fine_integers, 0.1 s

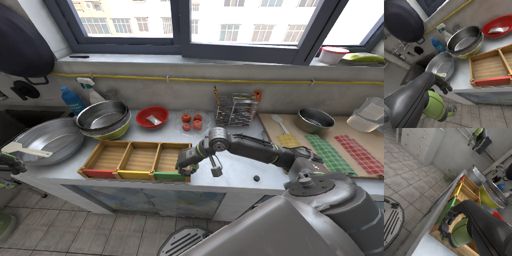R 335 -124 91, 1 2 -100, 39 92 2, 19, tips 15 28 124, 24 61 126, 7 63 125, -10 41 61, -22 40 55. L 464 372 243, 0 0 -100, -100 -3 0, 34, tips 15 -22 125, 24 -71 126, 6 -71 126, -10 -40 66, -21 -39 60. Base. Head -25 45. Camera 95 -33 613, 64 -30 -71, -42 -91 0
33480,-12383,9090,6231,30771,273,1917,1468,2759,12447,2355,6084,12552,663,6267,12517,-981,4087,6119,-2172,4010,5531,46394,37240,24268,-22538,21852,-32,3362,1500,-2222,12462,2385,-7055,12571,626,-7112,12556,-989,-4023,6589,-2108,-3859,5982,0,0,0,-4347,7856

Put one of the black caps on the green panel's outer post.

33431,-12377,9131,6232,30789,249,206,1461,3278,12340,2352,5892,12511,653,6162,12473,-982,4092,6158,-2074,4010,5654,46386,37242,24258,-22537,21851,-24,3406,1506,-2209,12459,2387,-7048,12572,625,-7106,12560,-995,-4014,6586,-2079,-3857,5981,-7,-5,-4,-4343,7856
